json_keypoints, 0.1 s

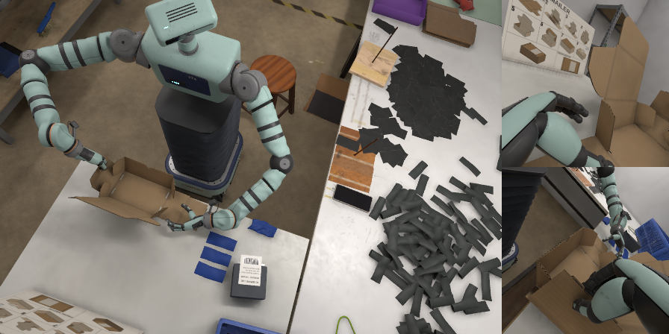R 489 -200 881, -1 -7 -100, 5 100 -7, 0, tips 13 36 103, 18 46 105, 4 47 104. L 551 117 805, -32 -89 -31, -94 34 -2, 65, tips 13 -1 105, 18 -78 106, 4 -78 105. Base. Camera 819 379 1992, -42 -4 -91, -30 95 10
{"right": {"points": [490.6, -192.4, 1001.0, 488.9, -210.4, 882.0, 490.0, -190.5, 880.6], "thumb": [13.1, 36.0, 102.9], "index": [17.8, 46.3, 104.6], "middle": [3.8, 46.8, 104.5]}, "left": {"points": [589.8, 224.7, 842.9, 511.3, 132.1, 804.5, 591.3, 102.9, 805.8], "thumb": [12.6, -0.5, 105.0], "index": [18.0, -78.4, 105.7], "middle": [3.9, -78.0, 105.1]}, "base": [0.0, 0.0, 0.000]}

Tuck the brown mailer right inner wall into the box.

{"right": {"points": [505.2, -194.0, 1001.4, 504.1, -212.1, 882.4, 504.4, -192.1, 881.0], "thumb": [14.6, 49.8, 96.9], "index": [17.2, 37.3, 101.0], "middle": [4.2, 40.7, 101.6]}, "left": {"points": [592.5, 223.8, 833.2, 506.7, 134.3, 793.9, 601.1, 100.0, 794.4], "thumb": [12.6, 10.5, 103.0], "index": [18.0, -87.4, 104.7], "middle": [3.9, -90.0, 105.1]}}
